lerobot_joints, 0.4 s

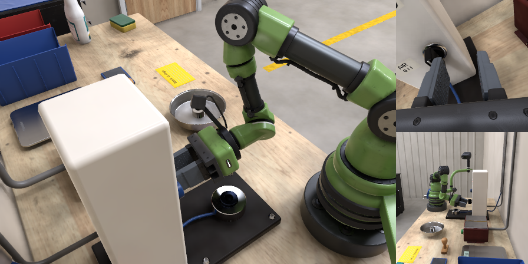R joints 15 64 136 -16 -107 -147, 327 51 125, 78 58 -25, 53 -82 -24, 37. Camera 198 408 580, 17 -71 -69, -98 -20 -4
{"j1.pos": 15.4, "j2.pos": 64.2, "j3.pos": 136.0, "j4.pos": -15.5, "j5.pos": -107.4, "j6.pos": -147.2, "grip.pos": 40}

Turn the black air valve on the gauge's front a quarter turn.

{"j1.pos": 18.9, "j2.pos": 74.5, "j3.pos": 131.8, "j4.pos": -21.4, "j5.pos": -126.1, "j6.pos": -158.9, "grip.pos": 38}
